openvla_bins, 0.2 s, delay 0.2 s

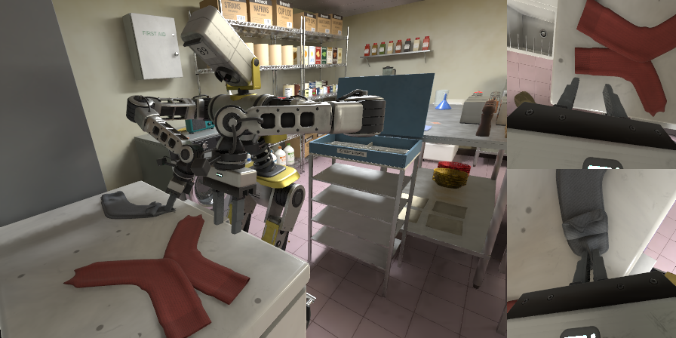R -290 128 868, -45 84 30, 0 -34 94, 7. L -55 112 528, -5 97 22, -73 -19 66, 45. Base. Camera 1266, -6 -94 -34

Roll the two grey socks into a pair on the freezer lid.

128 128 128 128 128 128 10 128 128 128 128 128 128 105 128 128 128
